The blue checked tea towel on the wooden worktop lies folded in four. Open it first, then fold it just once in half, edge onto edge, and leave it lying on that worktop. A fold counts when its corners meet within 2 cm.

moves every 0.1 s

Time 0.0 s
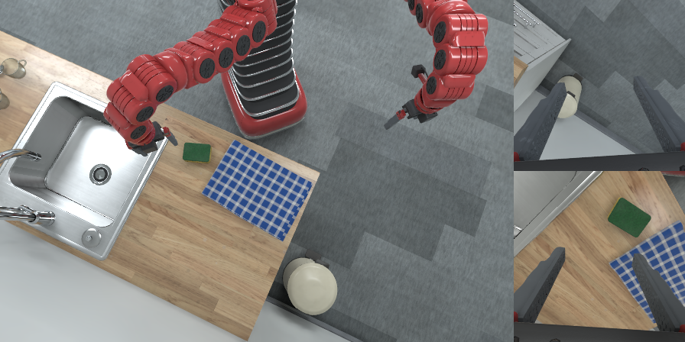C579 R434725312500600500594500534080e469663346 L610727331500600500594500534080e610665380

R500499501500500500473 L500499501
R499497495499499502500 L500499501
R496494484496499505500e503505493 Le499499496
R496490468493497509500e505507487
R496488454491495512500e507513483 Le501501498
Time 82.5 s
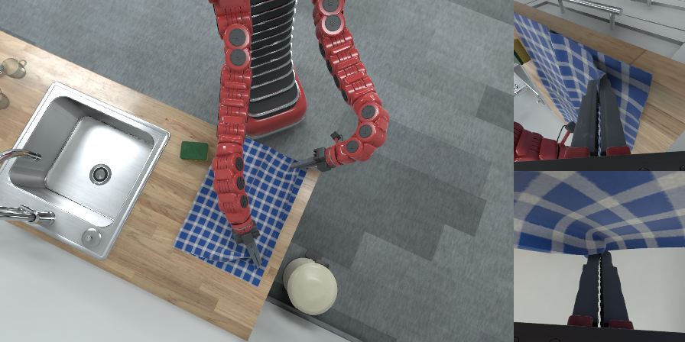C579 R504779226530553421593499536002e484743331 L536779308426566492565569470002e584739363

R510504496 L511500497500499500500
R510502496 L510500497
R506503499
hold
L501498501
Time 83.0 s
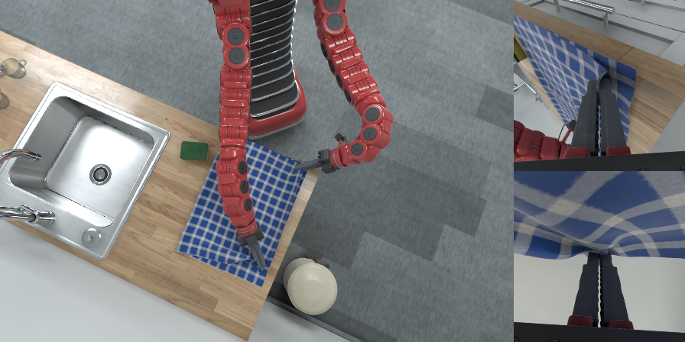C579 R507780224530553421593500536002e486739328 L539780306426566491565570471002e585737362

hold
hold
L500498501
hold
R501498503 L499498501
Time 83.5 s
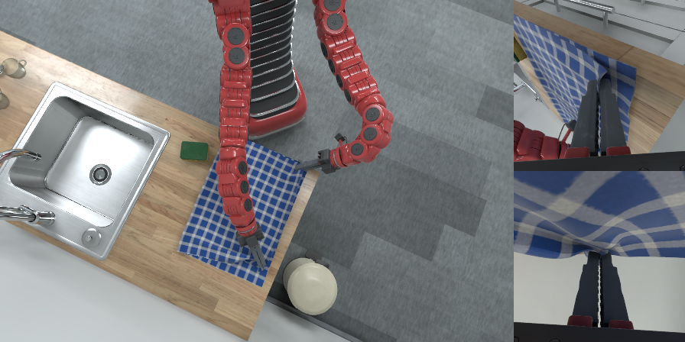C579 R507780224530553421593500536002e486739328 L539780306426566491565570470002e585736362

hold
R501498503
hold
hold
hold
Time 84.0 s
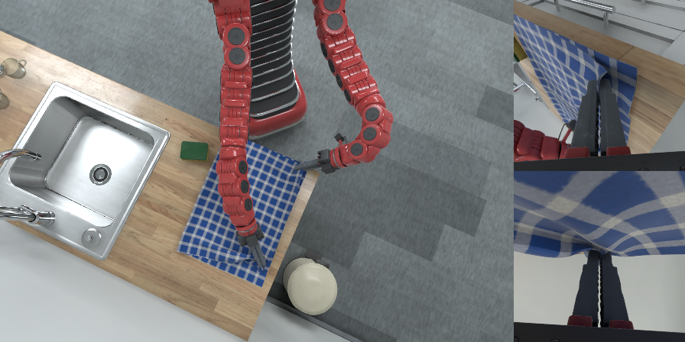C579 R507780224530553421593500536002e486740329 L538780306426566491565570470002e585736362

R500498502500500500540 L500497502500500500518
R500498502500500500540 L499497502
R500498502500500500540 L498496502
R501498502500500500538 L497495503
L497495503
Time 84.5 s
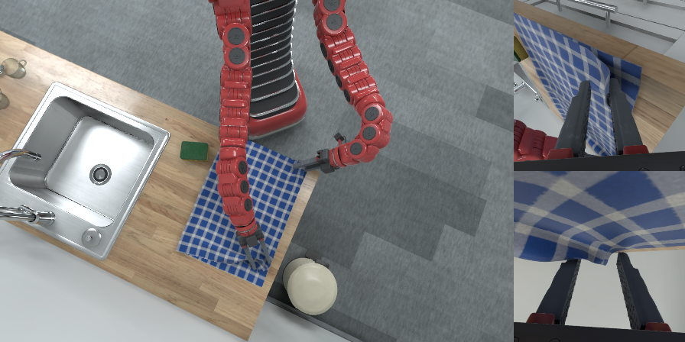C579 R507780224530553421593499536042e486740329 L538779306426566491565570470020e585736362

R501497502 L498495503
R500496503 L503493503
R500494504 L509490503
R499493506 L514486504
R499491506 L516484504
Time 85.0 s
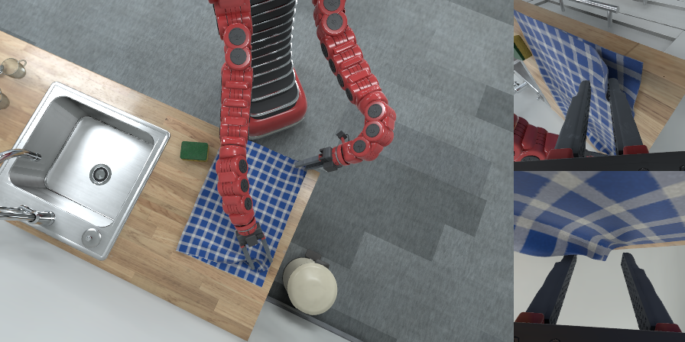C579 R506779225530553421593500536053e486740329 L540775307426566491566569470020e586735362

R499491507 L517483504
R499488507 L516483503
R497484508 L515483503
R497482511 L513482503
R496481512 L512482503
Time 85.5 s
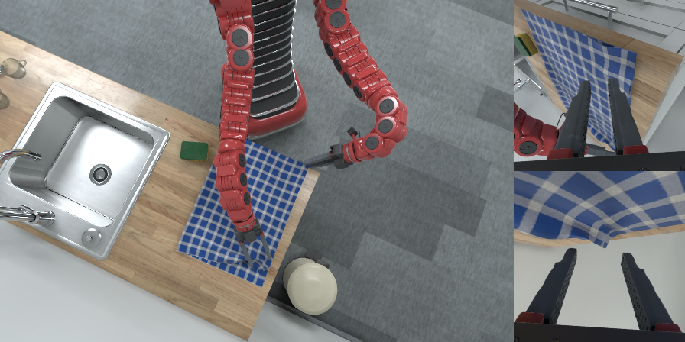C579 R505774227530553421594500535053e485743332 L546769308426566491566570471020e591730362

R497483512 L511483503
R498488507 L508488503
hold
R500497502500500500500
hold
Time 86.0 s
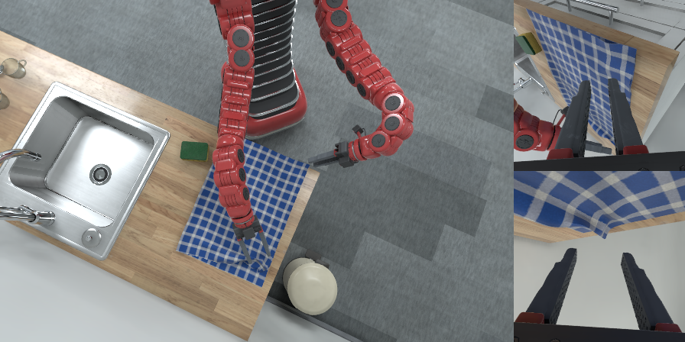C579 R505770230530553421594500535053e484744334 L549765308426566491565570470020e592726362

hold
hold
R501498501
R501498500
L500499502
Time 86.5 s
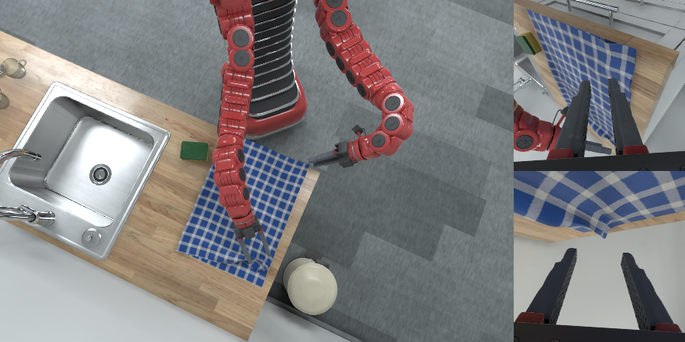C579 R505770230530553421594500535053e484744334 L549765308426566491566570470020e592726362

R500498500
hold
hold
hold
hold
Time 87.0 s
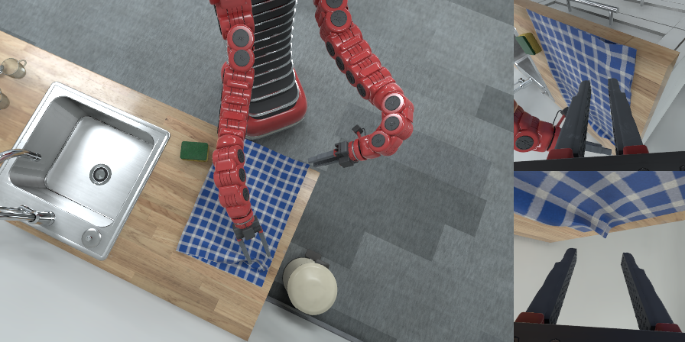C579 R505770230530553421594500535053e484743334 L549765308426566491565570470020e592726363

hold
Re503499498 Le499497498
hold
Re503501498 Le492491497
Re502502497 Le491487497
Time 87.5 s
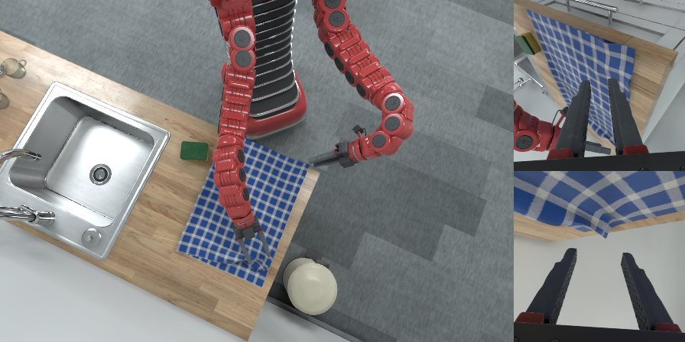C579 R505770230530553421594500535053e484744334 L549765308426566491566569470020e592726362

Re502504497 Le490487497
Re502504497 Le493489497
Re502505497 L500498502e496493497
Re502505496 Le497494497
Re502505496 Le499495497
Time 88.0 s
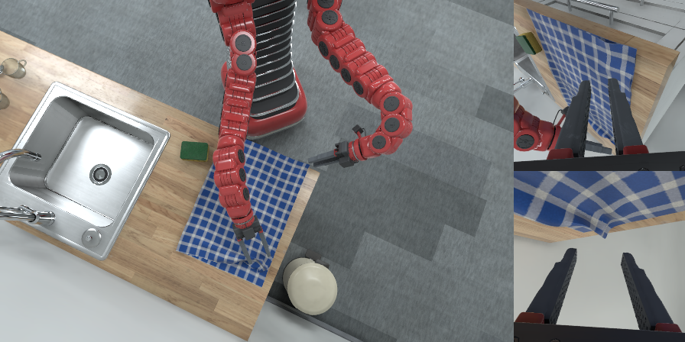C579 R505770230530553421594500535053e484746333 L549765308426566491565570471020e588722362

Re502504497 L500499502e500497498
Re502504497 Le501498498
Re502503497 Le501499498
Re502503497 Le502499498
hold
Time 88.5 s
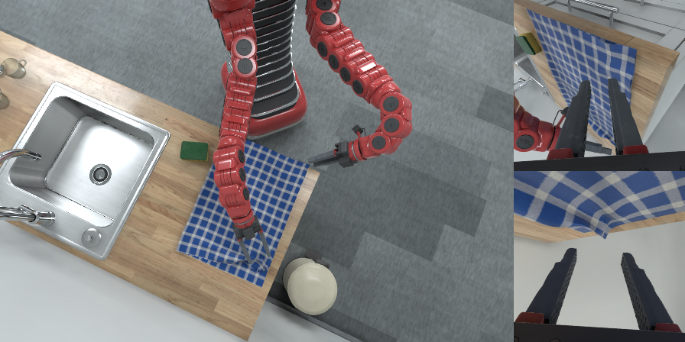C579 R505770230530553421594500535053e485749332 L549765308426566491565570471020e587721362

Re502502497 Le503500498
L500498501
R500499501
hold
hold
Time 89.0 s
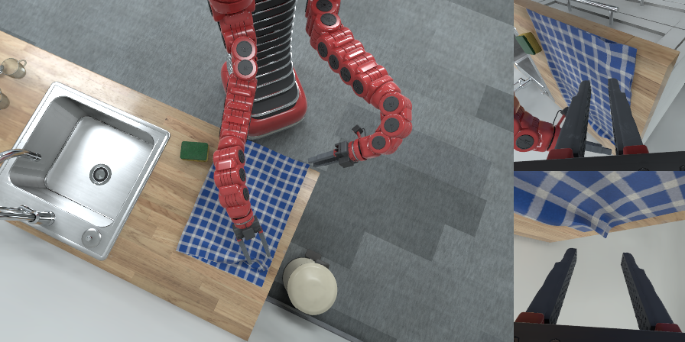C579 R505770230530553421594500535053e485749332 L549765308426566491566570471020e587721362

hold
R500499499500502500460 L498501500495504499487
R499499497500503500460 L495502499490508498500
R499499495500505500460 L492503497486512497500e496509496
R498500495500505500467e508497497 L491503497484513497500e496508496
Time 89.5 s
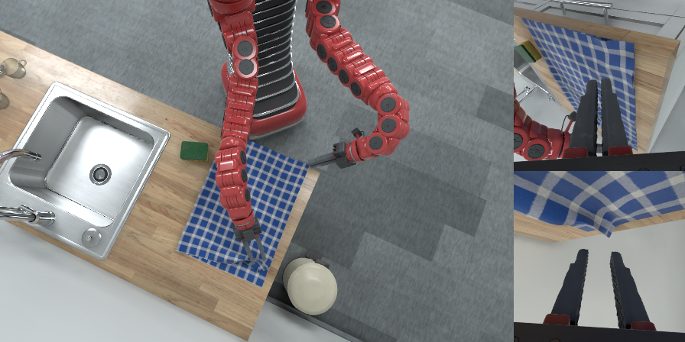C579 R504770228528553420595500533026e486749331 L548766307426567491564565459004e587724362

R499501495500506500500e512496496 L490503496484514497500
R498500494500506500500e512492496 L491503496483514497500
R498500494500506500500e513490497 L492504496484514497500
R498498494499505500500 L493505497483513497500
R499498494499505500500 L491504496484513497500
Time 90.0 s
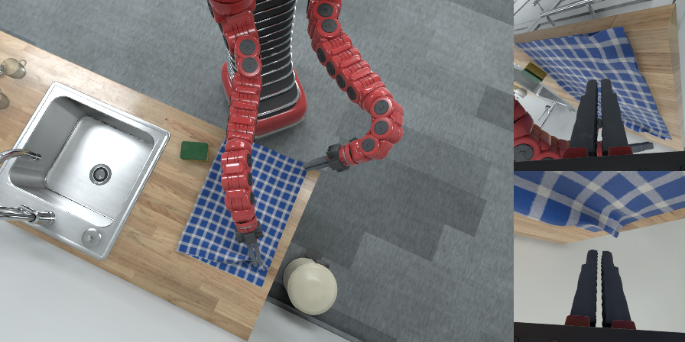C579 R503770225521553418597499525004e490746330 L544768305428568490555549432004e585728360

R499501495500506500500 L491505497484513497500
R499502495500506501500 L490506496484514497500
R499502495500506501500 L491508495483514497500
R498503496500506500500 L490510494483514497500
R498503496500506500500 L488512494483513497500
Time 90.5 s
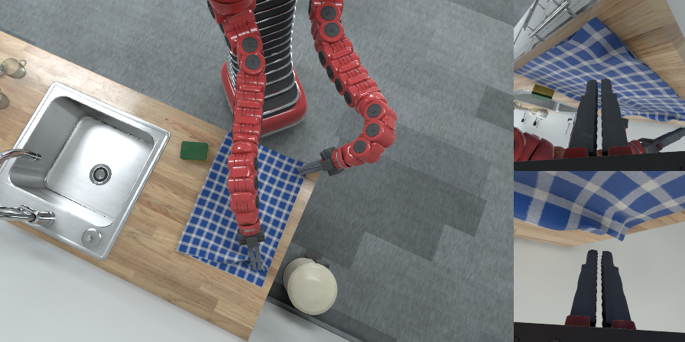C579 R503772222514553416599499516004e495743330 L539772302429569488539524411004e584734359

R498503496499506500500 L488514494484513497500
R499504497500505500500 L489514494484513497500
R499505498500505500500 L490513494485512497500
R499503498500504500500 L492511495486510497500
L494507498491507498500
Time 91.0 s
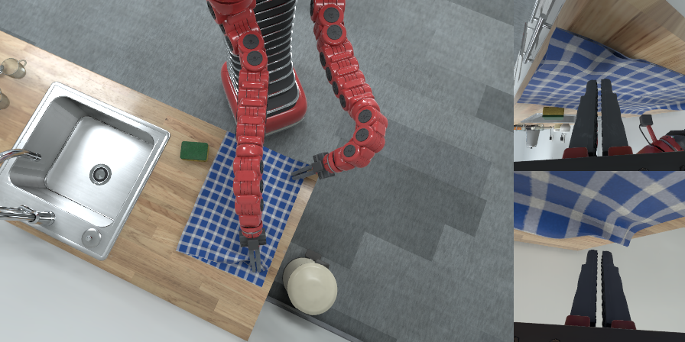C579 R502774220508553415600499509004e499739329 L534778299429569485522502403004e582740358

hold
R499500502500501501500
hold
R500499502
hold
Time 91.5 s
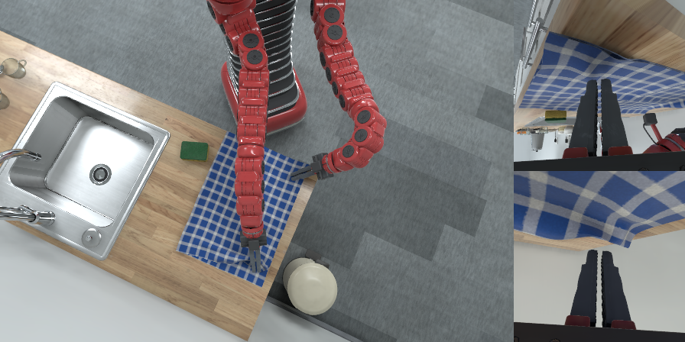C579 R502775220506553415600500508004e499737328 L534778299430569485521500402004e582741357

hold
R500502503 L500500501
R500505504 L501502501
R501509505 L501503501
R501511505 L501504501
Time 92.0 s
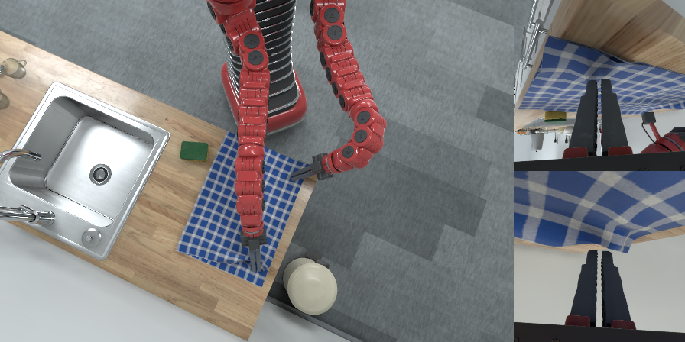C579 R502776220506553415600500508004e500739329 L534779299430569485521500402004e582741357

R501511505e501509501 L500504502
R500509504e499507501 L500505502
R500506504e500503501 L500504502
R500505503 L500504501
hold
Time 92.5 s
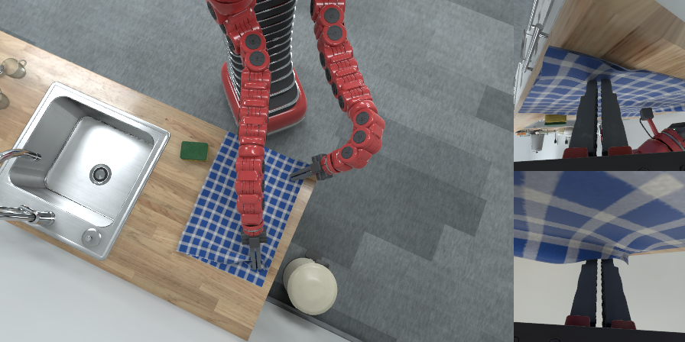C579 R502781222506553415600500508004e500743330 L534782299430569485521500402004e582743358

R500501502500500500497
L500499502
hold
R499499502500500500505
hold
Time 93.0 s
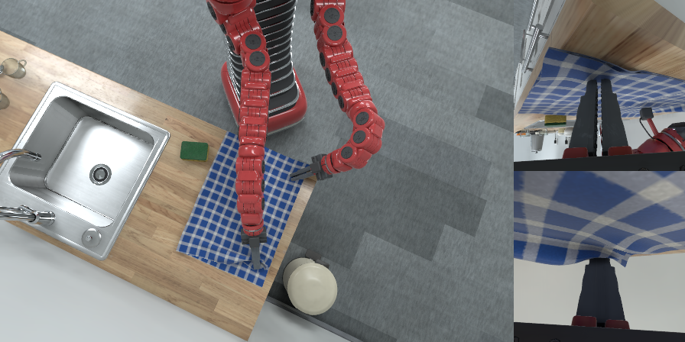C579 R502782222507553415600500508000e500744330 L534782299430569485521500402004e582744358

hold
hold
hold
hold
hold
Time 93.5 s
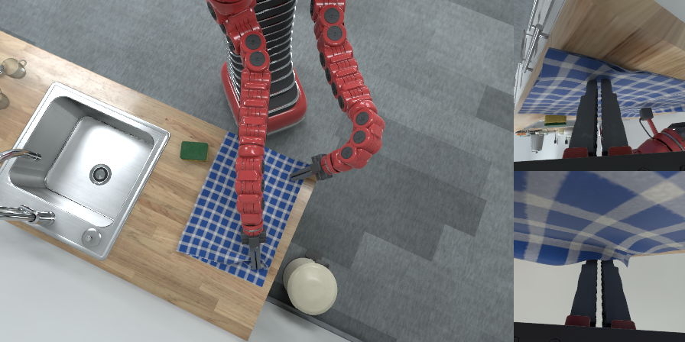C579 R502782222507553415600500508004e500744330 L534782299430569485521500402004e582744358

R499500502
hold
hold
hold
R500499502 L500500501
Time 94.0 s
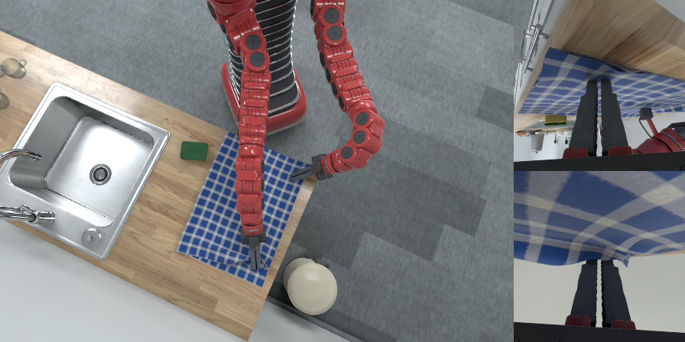C579 R502782222507553415600500508004e500745330 L534782299429569485521500402004e582744358

L501501501
hold
R500499501
L500501501
hold
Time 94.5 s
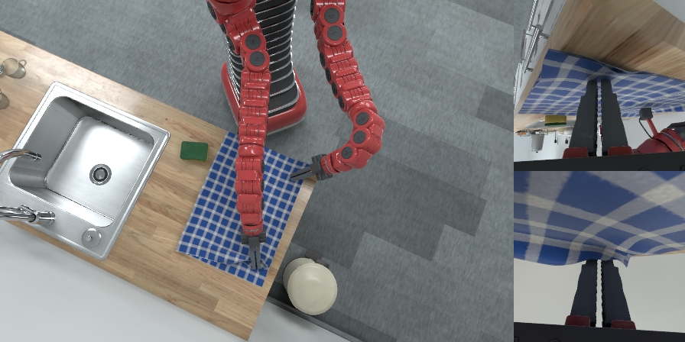C579 R502782222507553415600500508004e500744330 L534782299429569485521500402004e582744358

hold
hold
Re498504498
Re496510498
hold
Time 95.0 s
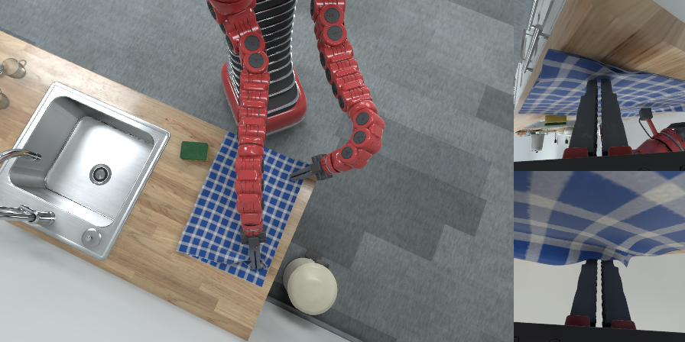C579 R502782222506553415600500508004e499746330 L534782299429569485521500402004e582744358

R501499501500500499497e495509498
R500499500e496503496
R498499497
R497500495500500500507
R496499493
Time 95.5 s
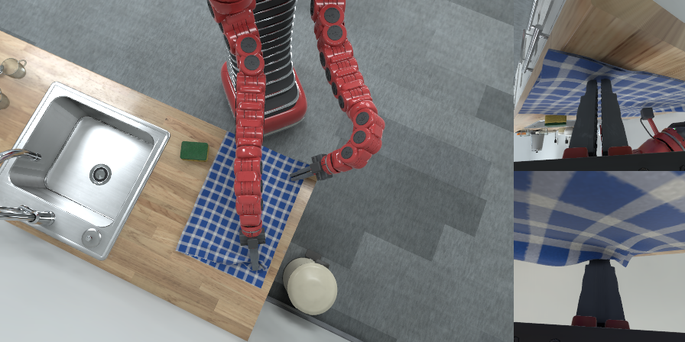C579 R501782221506553415600500507000e497747329 L534782299429569485521500402004e582744358

R497499493e495476489
R497499492e489475489
R496499494e485481488
R496498497e484484493
R497499500e488492495
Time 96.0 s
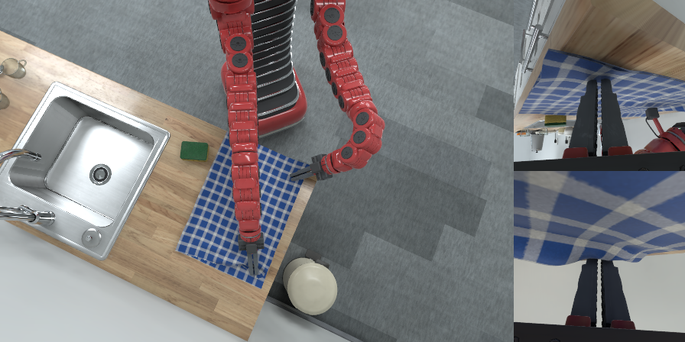C579 R500782217506553415600500507004e493739325 L534782299429569485521500402004e582744358

Re493500498
hold
R500499503 L501501501
hold
hold
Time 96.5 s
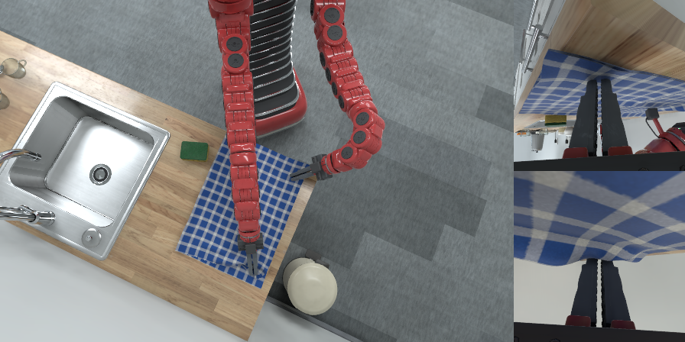C579 R499782217506553415600500507004e492738324 L534782299429569485521500402004e582744358

R500498503 L500493501
L498486502
L490482506
L479483511
L469490516
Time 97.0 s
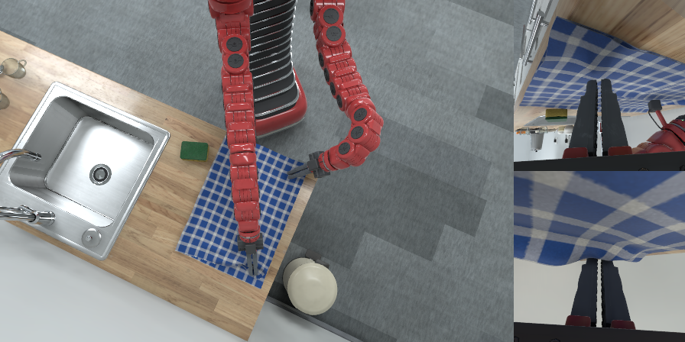C579 R499782217506553415600500507004e491738324 L531778300430569485521500402004e581743358

L463495518
L461498519
L461499519
L462499518
L463500517
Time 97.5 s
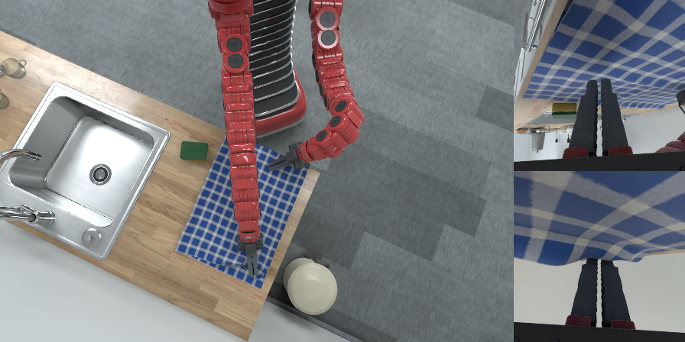C579 R499782217507553415600500507004e492738324 L515777307430570485521500402004e572751361

L469505515
L478513511
L489515506
L496513503
L500508502
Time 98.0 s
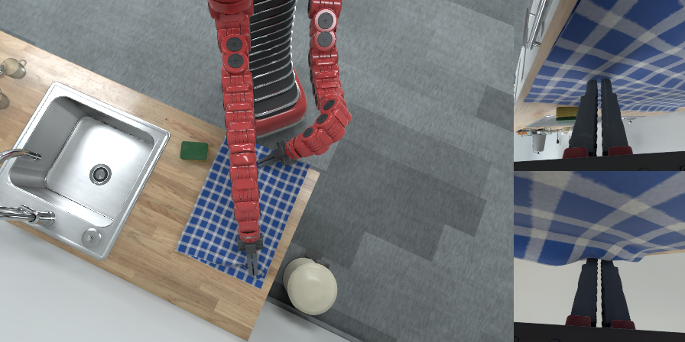C579 R499782217507553415600500507004e492738324 L506781311430569485521500402004e565757363

hold
hold
R500499504 L501501503
R500499506 L501501506
R500499509 L501501509
